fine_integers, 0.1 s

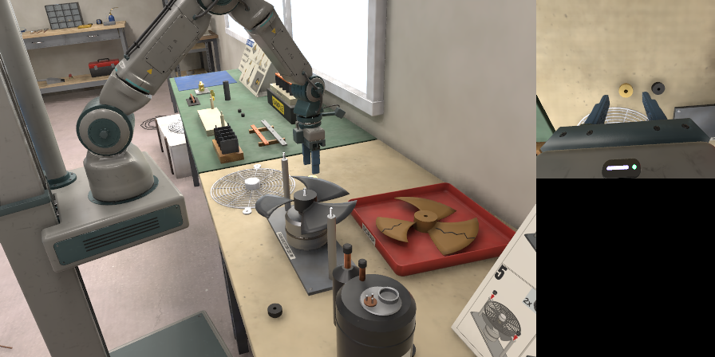R 566 -53 55, 0 0 -100, -23 -97 0, 59. Camera -35 -970 560, 40 80 -44, 87 -48 -8
56559,-5283,5495,31188,-3663,-53,5890

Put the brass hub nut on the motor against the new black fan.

56613,-5335,4620,31186,-3673,-10,5940
